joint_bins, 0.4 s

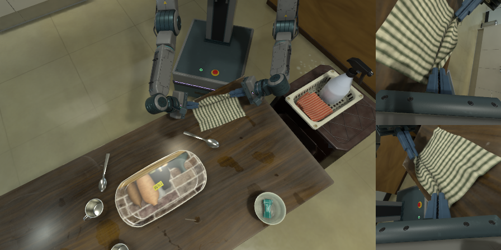R joints 42 -12 39 36 -108 -67, 596 29 526, -51 60 -62, 80 6 -60, 2. L joints 7 14 93 66 -96 -12, 498 178 531, -1 -78 -63, -34 -58 74, 2. Torso joints 514. Camera 1104 171 1418, -41 -15 -90, -28 96 -3

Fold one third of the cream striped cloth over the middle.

133 127 122 128 130 128 0 130 129 127 129 127 129 7 128
